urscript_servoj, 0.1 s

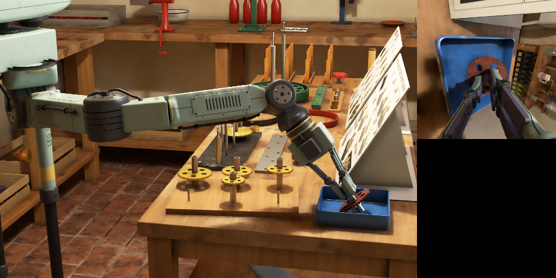R joints 23 96 -89 72 -108 62 -56, 981 176 58, 61 14 -78, 73 29 62, 12. Torso joints 588. Base. Camera 1512 -1152 603, -53 80 -29, 84 55 -1
servoj([0.3996, 1.6835, -1.5532, 1.2484, -1.8919, 1.0851, -0.9730])
rq_move(229)
set_torso([0.588])
set_base([0.000, 0.000, 0.0000])

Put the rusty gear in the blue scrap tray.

servoj([0.4024, 1.6793, -1.5571, 1.2541, -1.8979, 1.0795, -0.9674])
rq_move(254)
